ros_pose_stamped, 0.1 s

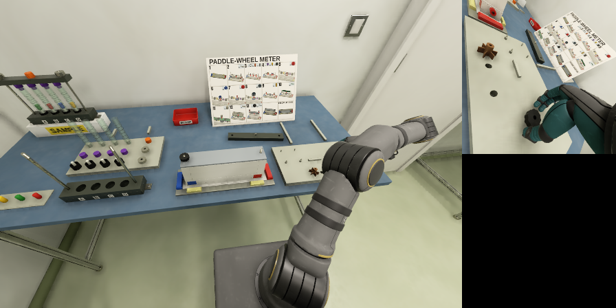R 411 -346 37, 0 0 -100, 85 53 0, 40, tips 12 13 105, 20 65 106, 5 66 105. Base. Head -7 47. Camera 19 148 529, 68 -8 -73, -12 -99 0
pose: {position: {x: 0.4111, y: -0.3458, z: 0.0374}, orientation: {x: -0.487, y: -0.874, z: 0.001, w: 0.002}}
gripper: {position: 0.0397}
thumb: {thumb_x: 0.0123, thumb_y: 0.0131, thumb_z: 0.1047}
index: {index_x: 0.0198, index_y: 0.0650, index_z: 0.1057}
middle: {middle_x: 0.0054, middle_y: 0.0658, middle_z: 0.1054}
base: {forward: 0.0000, left: 0.0000, turn_left: 0.000}
head: {pan: -0.119, tilt: 0.822}

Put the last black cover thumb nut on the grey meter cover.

pose: {position: {x: 0.4108, y: -0.3464, z: 0.0348}, orientation: {x: -0.487, y: -0.874, z: 0.001, w: 0.002}}
thumb: {thumb_x: 0.0124, thumb_y: 0.0128, thumb_z: 0.1047}
index: {index_x: 0.0198, index_y: 0.0652, index_z: 0.1057}
middle: {middle_x: 0.0054, middle_y: 0.0659, middle_z: 0.1053}
base: {forward: 0.0000, left: -0.0001, turn_left: 0.000}
